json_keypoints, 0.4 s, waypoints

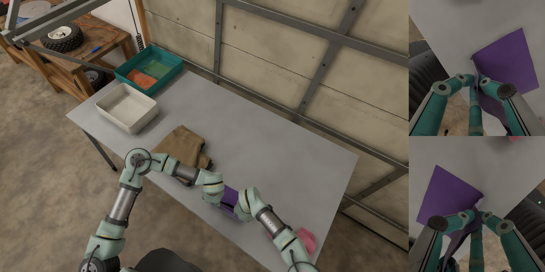R 520 -69 930, 6 1 -100, -99 -10 -6, 0, tips 0 -12 147, 4 3 149, -6 3 149. L 502 79 919, 6 1 -100, 99 11 6, 3, tips 0 6 149, 9 -7 148, -8 -8 148. Base. Camera 199 -98 1959, 45 33 -83, 59 -81 0
{"right": {"points": [513.1, -69.8, 1050.2, 529.6, -67.9, 931.0, 509.8, -69.9, 929.8], "thumb": [0.0, -12.1, 147.2], "index": [4.0, 2.5, 148.7], "middle": [-5.7, 2.5, 149.0]}, "left": {"points": [494.8, 77.7, 1038.5, 513.6, 80.2, 919.4, 490.9, 77.7, 918.0], "thumb": [0.0, 6.0, 149.3], "index": [9.1, -6.6, 148.0], "middle": [-7.9, -7.7, 147.6]}, "base": [0.0, 0.0, 0.000]}

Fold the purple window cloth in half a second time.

{"right": {"points": [478.7, -70.9, 1050.1, 496.4, -68.7, 930.8, 473.5, -71.0, 929.6], "thumb": [0.0, -1.4, 142.2], "index": [-12.1, -7.3, 138.2], "middle": [11.3, -6.4, 138.0]}, "left": {"points": [460.6, 76.9, 1037.6, 477.5, 79.5, 918.4, 457.6, 77.3, 917.2], "thumb": [0.0, -9.9, 140.8], "index": [-4.6, 3.1, 139.8], "middle": [5.3, 2.7, 138.8]}, "base": [29.5, -0.7, 0.000]}
